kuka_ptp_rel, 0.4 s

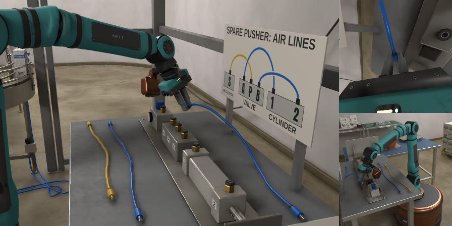R joints -42 -2 106 -17 55 -81, 581 395 109, 44 8 -90, -68 -62 -39, 14. Camera 467 -728 452, 4 95 -31, 100 -5 1

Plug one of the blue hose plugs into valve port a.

PTP_REL {A1 -3.07, A2 -7.11, A3 8.13, A4 -20.57, A5 -5.30, A6 -5.72}
GRIP(0.0)
